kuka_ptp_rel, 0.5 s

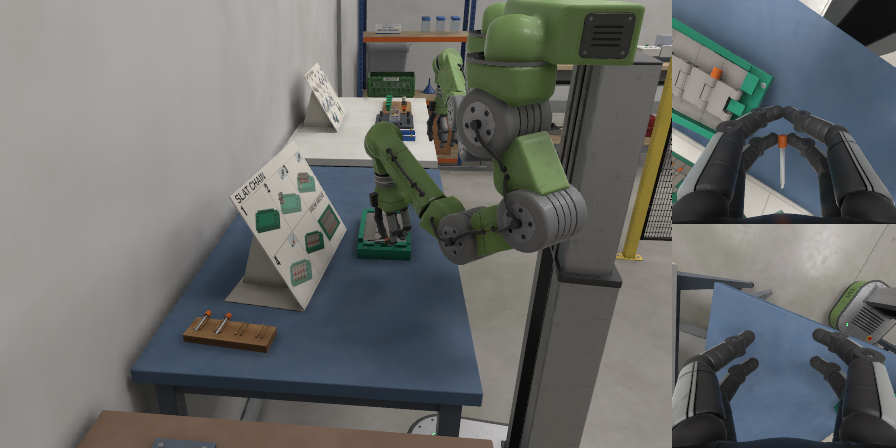R joints 76 14 75 25 118 150 -78, 206 -685 165, 0 0 -100, -51 86 0, 64, tips 18 -40 147, 18 40 147, -18 40 147, -18 -40 147. L joints -46 -36 81 74 117 163 102, 281 -68 92, -12 -11 -99, -58 82 -2, 0, tips 18 5 146, 18 -8 146, -18 -13 146, -18 11 147. Torso joints 732. Base. Camera 149 1077 672, 22 -88 -43, -97 -23 -2

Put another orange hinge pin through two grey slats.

R: PTP_REL {A1 0.00, A2 -0.19, A3 0.26, A4 0.00, A5 -0.08, A6 0.09, A7 -0.07}
R: GRIP(63.8)
L: PTP_REL {A1 -12.92, A2 28.80, A3 -15.57, A4 -17.70, A5 9.04, A6 -0.33, A7 -4.38}
